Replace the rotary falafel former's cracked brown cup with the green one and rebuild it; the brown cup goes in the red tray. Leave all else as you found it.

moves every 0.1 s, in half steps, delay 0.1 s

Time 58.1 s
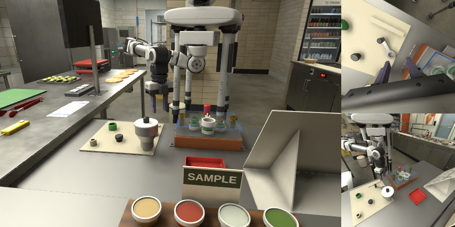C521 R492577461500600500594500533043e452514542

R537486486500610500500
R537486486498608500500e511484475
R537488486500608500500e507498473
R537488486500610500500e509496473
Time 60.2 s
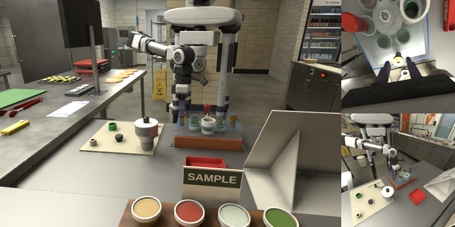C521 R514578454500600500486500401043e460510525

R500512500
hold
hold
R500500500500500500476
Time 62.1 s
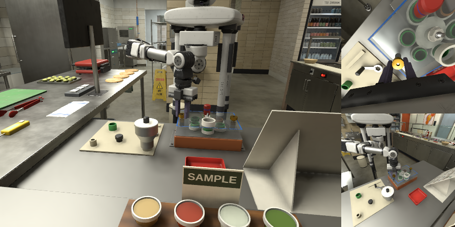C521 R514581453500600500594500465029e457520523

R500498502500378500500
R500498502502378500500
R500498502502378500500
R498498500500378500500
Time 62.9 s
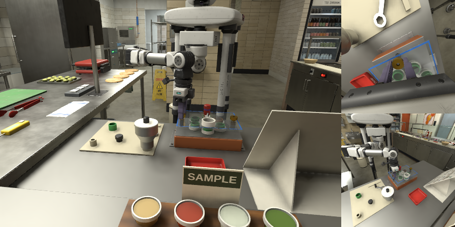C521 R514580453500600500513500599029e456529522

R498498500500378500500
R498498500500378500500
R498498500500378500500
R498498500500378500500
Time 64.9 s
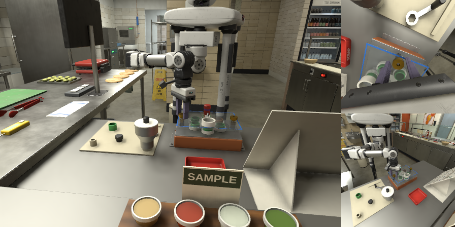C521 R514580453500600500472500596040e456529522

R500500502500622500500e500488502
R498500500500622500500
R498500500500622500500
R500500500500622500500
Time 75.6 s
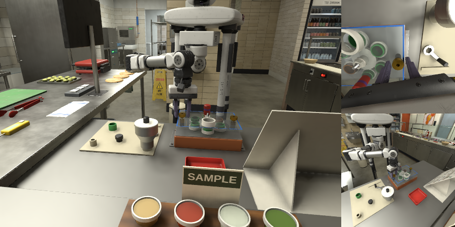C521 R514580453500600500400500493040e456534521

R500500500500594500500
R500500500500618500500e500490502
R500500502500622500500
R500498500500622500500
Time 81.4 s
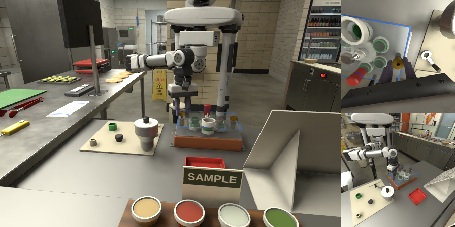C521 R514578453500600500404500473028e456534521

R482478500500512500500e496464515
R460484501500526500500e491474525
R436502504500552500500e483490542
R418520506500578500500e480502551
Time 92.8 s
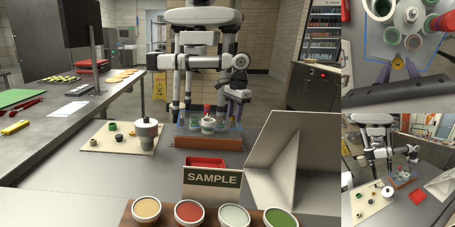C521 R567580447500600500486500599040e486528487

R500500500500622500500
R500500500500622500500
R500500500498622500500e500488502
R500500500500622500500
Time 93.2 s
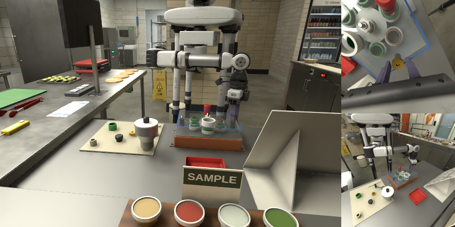C521 R567580447500600500569500573040e486525488

R500500500500622500500
R500500500500622500500
R500500500500622500500
R500498498500622500500
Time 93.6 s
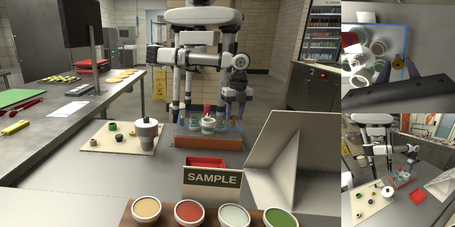C521 R567580448500600500600500492040e486520488

R500500498500622500500
R500500500500622500500e502480504
R500500502500622500500
R500500500500612500479
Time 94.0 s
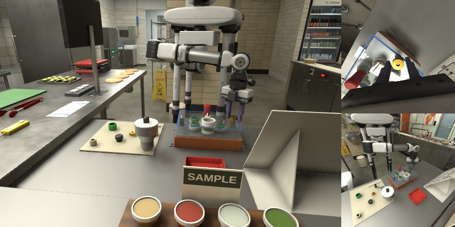C521 R567580448500600500556500417040e487515489

R500500500500572500500
hold
hold
hold
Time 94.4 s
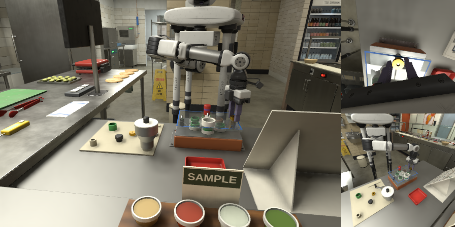C521 R567580447500600500527500404029e487513490

hold
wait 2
R500500500500450500500
R500500500500402500500
R500500500500380500500
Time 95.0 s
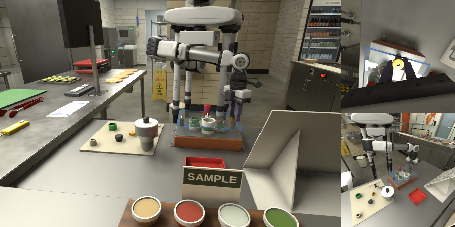C521 R567580447500600500559500419028e487515489

R500500500500378500500e495530495
R500500500500378500500
R500500500500378500500
R500500500500378500500
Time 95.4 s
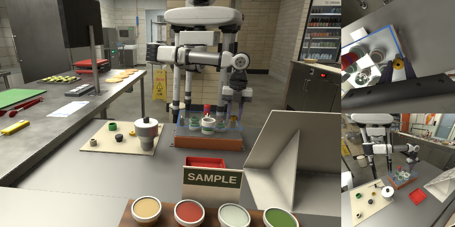C521 R567580447500600500600500495028e486521488

R500500500500378500500
R500500500500378500500
R500500500500378500500
R500500500500378500500e500524496
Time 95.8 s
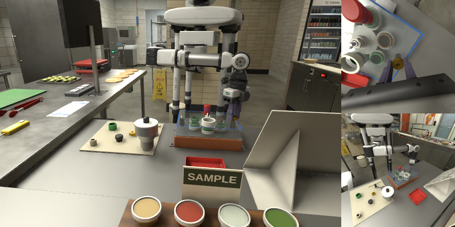C521 R567580447500600500566500575028e486524488

R500500500500378500500
R500500502500378500500
R500500502500378500500
R502500502500378500500
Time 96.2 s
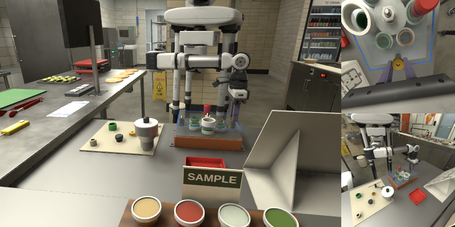C521 R567580447500600500483500599028e486528487

R502500502500378500500
R502500502500378500500
R502500502502378500500e500518498
R500500502502376500500
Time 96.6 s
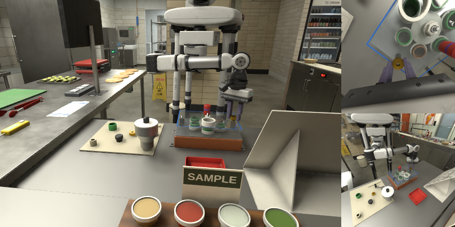C521 R567580447500600500413500549028e486531487

R500500502500376500500
R500500502500378500500
R500500502502386500514
R500500502502428500512
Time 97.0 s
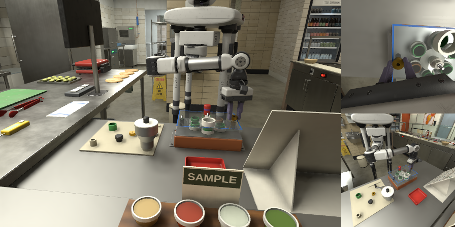C521 R567580447500600500407500464028e486533487

R500500502500474500500
R500500502500496500500
hold
hold
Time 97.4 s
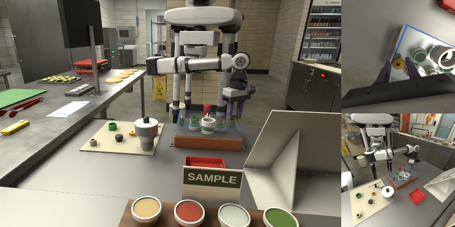C521 R567580448500600500412500453040e486533487

R500500500500508500500
R500500500500550500500
R500498500500596500500e500498500
R500498500500618500500
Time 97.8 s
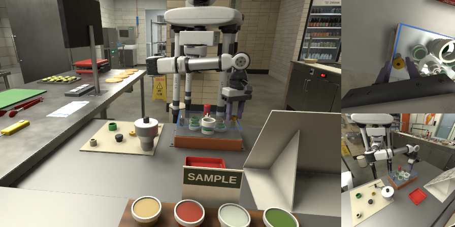C521 R567580448500600500401500486040e486533487

R500500500500622500500
R500502500500622500500
R500500500500622500500
R500500498500622500500
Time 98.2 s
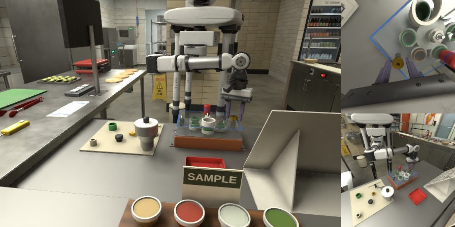C521 R567580447500600500427500569040e486530487

R500500498500622500500
R500500500500622500500e496496502
R500500500500622500500
R500500500500622500500
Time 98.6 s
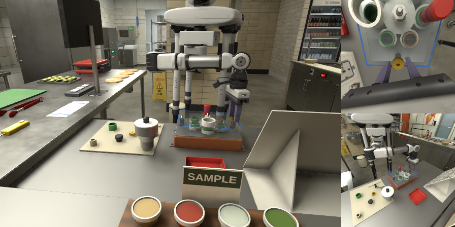C521 R567580447500600500508500600040e486528487

R502500500500622500500
R500500500498622500500
R500500500500622500500
R500500500500622500500
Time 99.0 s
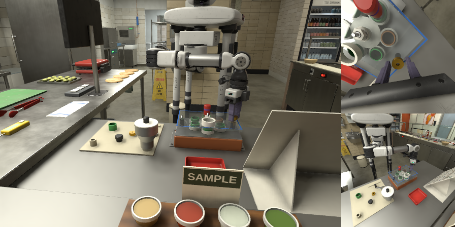C521 R567580447500600500583500556040e486524488

R500500500500622500500
R500500500500620500500
R500500500500620500500e500484504
R500500500500622500500
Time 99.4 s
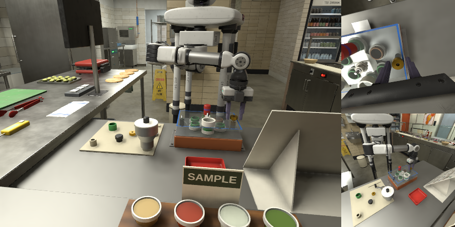C521 R567580447500600500596500471040e487519488

R500500500500622500500
R500498500500622500500
R498498500500614500479
R500500500500572500500
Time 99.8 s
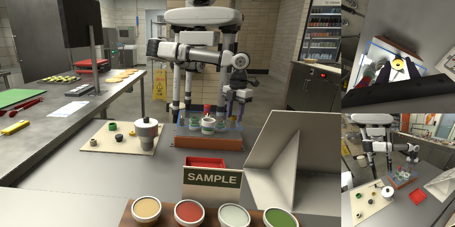C521 R567580447500600500538500408040e487514490

R500500500500528500500
hold
hold
hold
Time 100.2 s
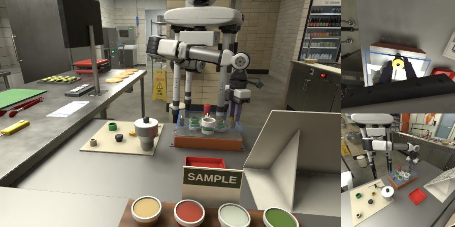C521 R567580447500600500527500404029e487513490

hold
hold
R500500500500450500500
R500500500500400500500e495532493
R500500500500380500500
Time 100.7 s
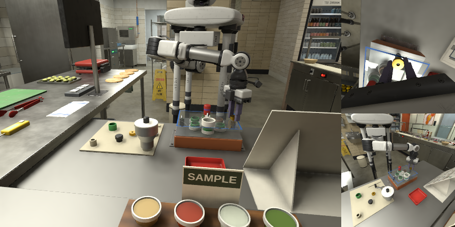C521 R567580447500600500558500419029e487516489

R500500500500378500500
R500500500500378500500
R500500500500378500500
R500500498500378500500
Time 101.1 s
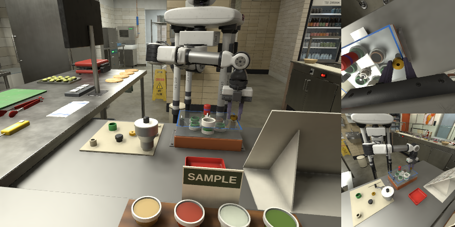C521 R567580447500600500600500495029e486521488

R500500498500378500500
R500500500500378500500
R500500500500378500500
R500500500500378500500
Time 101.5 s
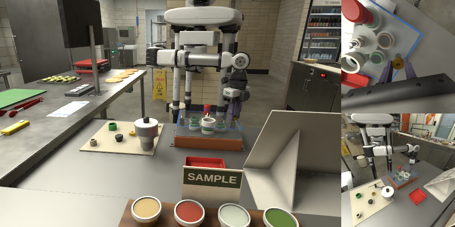C521 R567580447500600500567500575029e486525488

R502500500500378500500e500524496
R500500500500378500500
R500500500500378500500
R502500500500378500500
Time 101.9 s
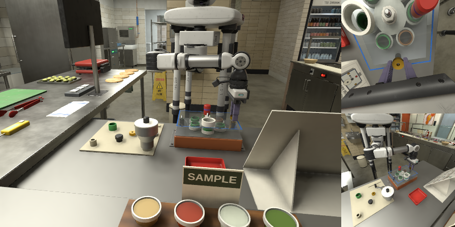C521 R567580447500600500483500599029e486529487

R502500500500378500500
R502500500500376500500
R500500500500376500500
R500500500500378500500
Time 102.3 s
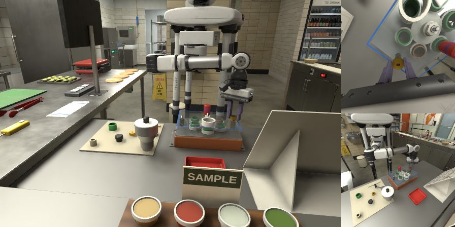C521 R567580447500600500412500548029e486531487

R500500500500378500500e502516498
R500500502500378500500
R500500502500386500514
R500500502500428500511
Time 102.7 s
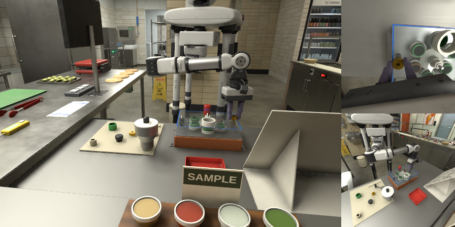C521 R567580447500600500407500464029e486533486

hold
R500500502500496500500
hold
hold
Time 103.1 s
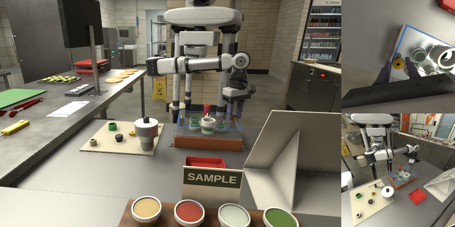C521 R567580448500600500412500453040e486534486

R500500500500508500500
R500500498500550500500
R500500500500596500500
R500500500500618500500e500496500
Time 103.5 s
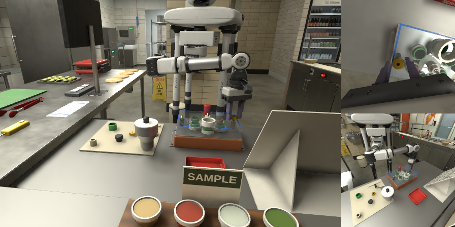C521 R567580447500600500401500486040e486532487

R500500500500622500500
R500500500500622500500
R500500500500622500500
R500500500500622498500
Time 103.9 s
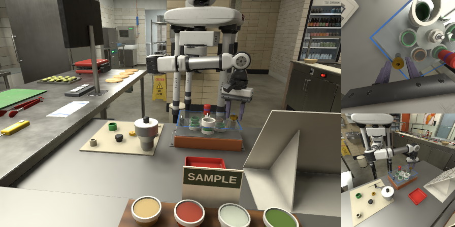C521 R567580447499600500427499569040e486530487

R500500498500622498500
R500500500500622500500
R502500500500622500500e502490500
R500500500500622500500
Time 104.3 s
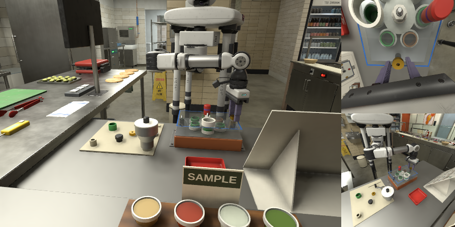C521 R567580447500600500508500600040e486528487

R500500500500622500500
R500500500500622500500
R500500502500622500500
R500500502500622500500
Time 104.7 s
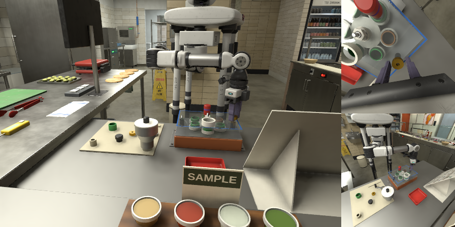C521 R567580447500600500583500556040e486524488

R500500500500620500500
R500500500500620500500e502486502
R500500500500622500500
R500500500500622500500
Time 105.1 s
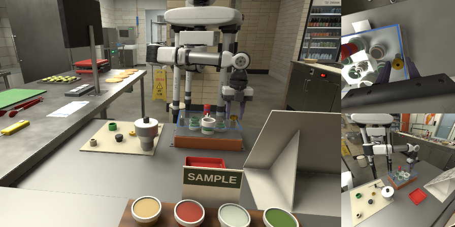C521 R567580448500600500596500470040e486520488

R500500498500622500500
R500500498500622500500
R500500500500614500479
R500500500500572500500
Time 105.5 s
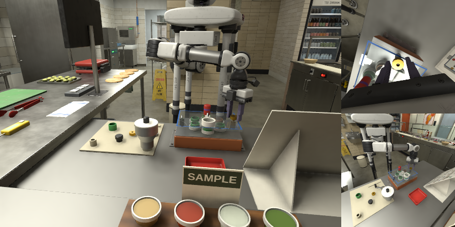C521 R567580447500600500538500408040e487514490

R500500502500528500500
hold
hold
hold
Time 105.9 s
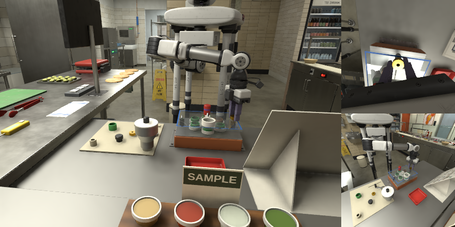C521 R567580448500600500527500404028e487513490

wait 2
R500498500500450500500
R500498500500400500500e495528495
R500498500500380500500
R500498500500378500500
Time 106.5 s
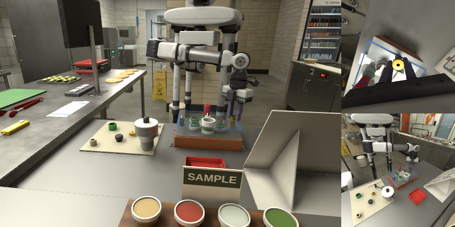C521 R567580448500600500575500434028e487518489

R500498500500378500500
R500498500500378500500
R500498498500378500500
R500498498500378500500
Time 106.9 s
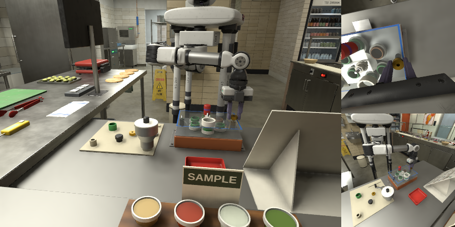C521 R567580448500600500599500517028e486522488

R502498498500378500500
R502498498500378500500e498526496
R502498498500378500500
R502498500500378500500
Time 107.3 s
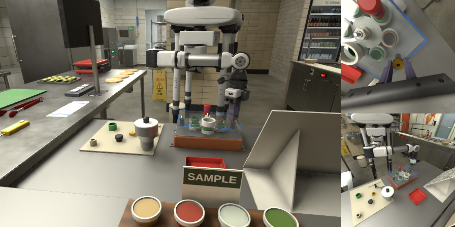C521 R567580447500600500548500588028e486527487

R502498500500378498500
R502498500500378498500
R502498502500378500500
R502498502500376500500
